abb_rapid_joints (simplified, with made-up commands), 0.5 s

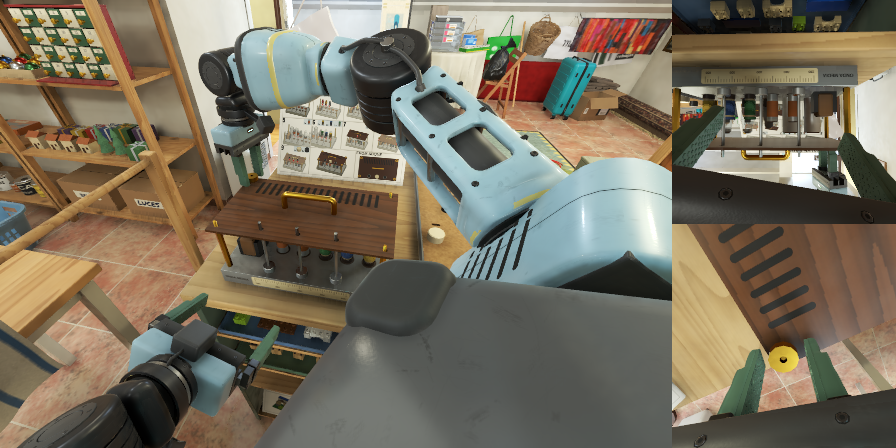R joints -42 143 55 53 117 -85 0, 632 -413 1005, -1 0 -100, -16 99 0, 39. L joints 107 14 -98 117 -156 40 -129, 411 -170 954, 33 -83 -45, 94 26 20, 110. Torso joints 409. Base. Head -55 40. Camera 161 -70 1325, 44 -63 -64, -82 -57 0
T_ROB_R: MoveAbsJ [-41.5,142.6,55.0,53.3,116.6,-85.2,-0.1], v10, fine, tool0;
T_ROB_R: g_MoveTo 38.9;
T_ROB_L: MoveAbsJ [107.2,14.5,-98.4,117.0,-156.2,40.0,-129.5], v10, fine, tool0;
T_ROB_L: g_MoveTo 110.0;
Set_torso [409.0];
Set_base [0.0,0.0,0.0];
Set_head [-55.0,39.9];

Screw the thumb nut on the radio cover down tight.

T_ROB_R: MoveAbsJ [-42.4,142.1,57.2,53.5,114.4,-85.8,-28.5], v20, fine, tool0;
Set_base [0.1,0.0,0.0];
Set_head [-54.9,39.9];
